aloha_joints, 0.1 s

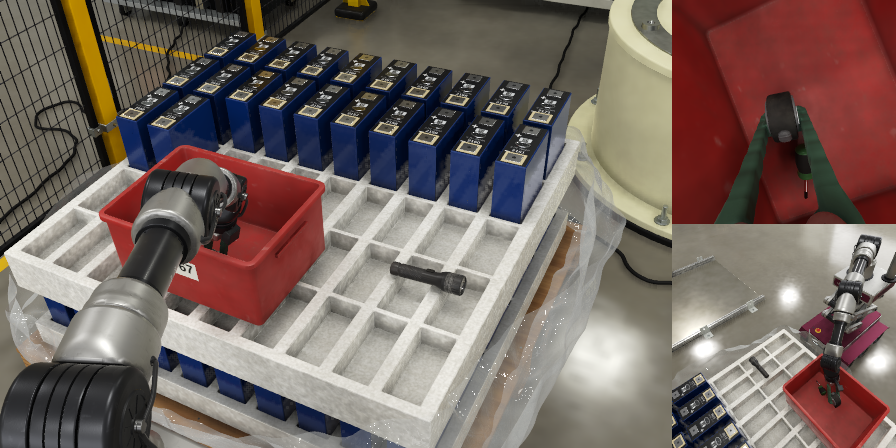R joints -23 88 9 40 12 41 114, 674 386 468, 6 33 -94, 98 -18 0, 31. Torso joints 5. Camera -239 -504 1558, 66 41 -63, 48 -87 -6
[-0.396, 1.530, 0.153, 0.705, 0.203, 0.713, 1.994, 0.32, 0.005]

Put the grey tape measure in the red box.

[-0.397, 1.533, 0.152, 0.698, 0.203, 0.719, 1.996, 0.54, 0.005]
